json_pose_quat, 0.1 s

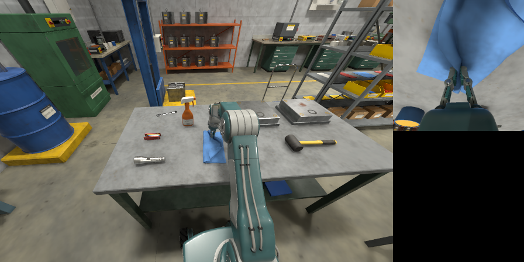R 632 -51 23, 1 0 -100, -42 91 0, 6. Base. Head -8 42. Camera 25 143 630, 73 -10 -67, -14 -99 0
{"arm": {"position": [0.632, -0.051, 0.023], "rotation": [0.004, -0.215, 0.977, -0.001], "gripper": 0.006}, "base": [0.000, 0.000, 0.000], "head": [-0.140, 0.733]}

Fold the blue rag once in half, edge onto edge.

{"arm": {"position": [0.632, -0.051, 0.021], "rotation": [0.003, -0.214, 0.977, -0.001]}}
